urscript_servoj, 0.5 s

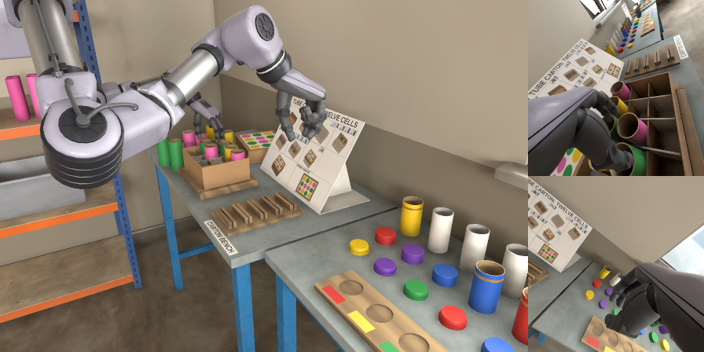R joints -6 49 132 34 -79 32, 438 -381 1133, 1 1 -100, 100 -1 1, 21, tips 15 29 124, 22 65 125, 5 65 125, -11 40 66, -27 37 60. L joints 7 20 94 50 -77 -54, 476 305 928, 2 0 -100, -59 81 -1, 64, tips 15 -8 125, 24 -86 125, 5 -86 126, -11 -40 66, -27 -37 60. Torso joints 618. Base. Camera 36 -1027 1374, 41 82 -40, 89 -46 -4
servoj([-0.1057, 0.8574, 2.3098, 0.5954, -1.3814, 0.5541]) # right
rq_move(200) # right
set_thumb([0.015, 0.029, 0.124]) # right
set_index([0.022, 0.065, 0.125]) # right
set_middle([0.005, 0.065, 0.125]) # right
set_ring([-0.011, 0.040, 0.066]) # right
set_little([-0.027, 0.037, 0.060]) # right
servoj([0.1135, 0.3536, 1.6464, 0.8708, -1.3387, -0.9345]) # left
rq_move(86) # left
set_thumb([0.015, -0.008, 0.125]) # left
set_index([0.024, -0.086, 0.125]) # left
set_middle([0.005, -0.086, 0.126]) # left
set_ring([-0.011, -0.040, 0.066]) # left
set_little([-0.027, -0.037, 0.060]) # left
set_torso([0.618])
set_base([0.000, 0.000, 0.0000])

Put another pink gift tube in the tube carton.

servoj([-0.1066, 0.8596, 2.3100, 0.5957, -1.3806, 0.5552]) # right
set_little([-0.027, 0.038, 0.059]) # right
servoj([0.1867, 0.5596, 1.4361, 1.0855, -1.2741, -1.0136]) # left
rq_move(82) # left
set_thumb([0.015, -0.007, 0.125]) # left
set_index([0.024, -0.087, 0.125]) # left
set_middle([0.005, -0.087, 0.126]) # left
set_little([-0.027, -0.038, 0.059]) # left
